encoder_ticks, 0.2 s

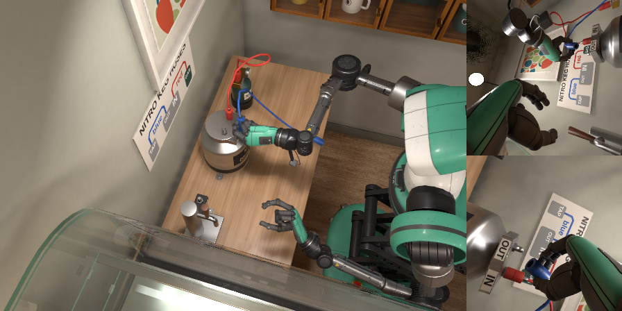R joints 91 31 -83 110 0 -88 8, 624 -92 295, 68 -70 -22, 73 67 11, 18, tips 17 31 124, 24 64 125, 8 64 125, -10 43 56, -22 42 51. L joints -12 13 -1 129 -33 18 -4, 496 172 220, 99 10 7, -2 72 -70, 42, tips 15 -18 125, 23 -75 126, 6 -75 126, -10 -40 66, -21 -39 60. Torso joints 204. Base. Camera 424 642 1441, 15 -47 -87, -97 -23 -5
3080,2396,1103,3298,2048,1045,2138,18,17,31,124,24,64,125,8,64,125,-10,43,56,-22,42,51,1908,2191,2035,3518,1669,2257,2004,42,15,-18,125,23,-75,126,6,-75,126,-10,-40,66,-21,-39,60,204,0,0,2048

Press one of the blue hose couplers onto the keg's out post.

3107,2356,1052,3212,2010,1099,2096,4,20,69,105,21,46,118,5,43,115,-10,43,55,-22,42,51,1908,2192,2035,3519,1670,2257,2005,41,15,-18,125,23,-75,126,6,-75,126,-10,-40,66,-21,-39,60,204,0,0,2048
